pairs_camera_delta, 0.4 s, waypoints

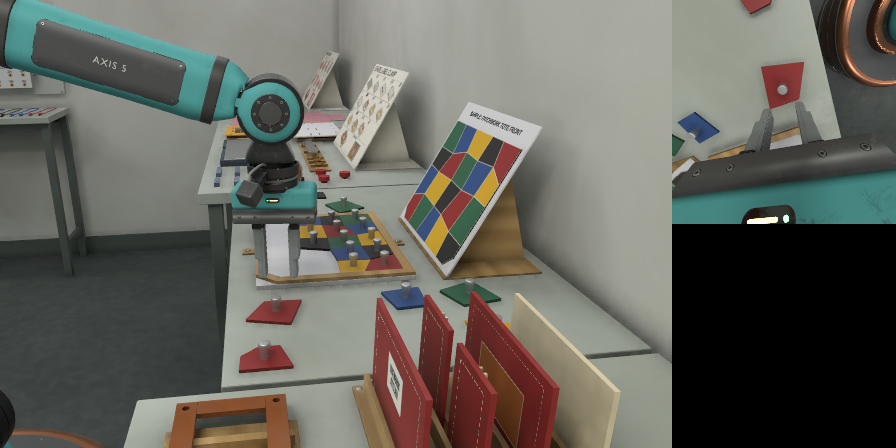R -81 62 843, 1 95 33, -100 0 4, 32. Camera 383, -1 -95 -31

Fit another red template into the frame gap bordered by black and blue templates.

position x=-4 y=+9 z=-20 rotation rx=-0.6 ry=+0.0 rz=+0.2
